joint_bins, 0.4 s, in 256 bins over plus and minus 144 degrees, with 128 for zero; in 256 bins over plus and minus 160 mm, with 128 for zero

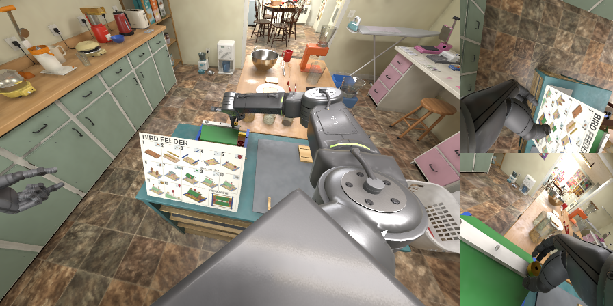R joints 76 56 -93 84 45 -73 94, 588 -404 171, 0 0 -100, 59 -80 0, 39, tips 13 14 104, 20 65 105, 6 65 105, -9 34 56, -18 33 50. L joints 117 66 -118 108 117 -59 135, 505 202 355, 22 -89 -40, 2 -41 91, 25, tips 13 -13 105, 13 -66 106, 6 -37 62, -8 -34 56, -18 -33 50. Torso joints 883. Base. Head -35 52. Camera 117 -43 686, 50 -35 -79, -57 -82 0

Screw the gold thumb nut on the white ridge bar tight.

129 135 126 128 144 155 81 122 128 128 128 128 128 128 128 128 128 128 128 128 128 128 128 128 128 128 128 128 128 128 80 128 128 128 128 128 128 128 128 128 128 128 128 128 128 128 127 128 128 128 128 128
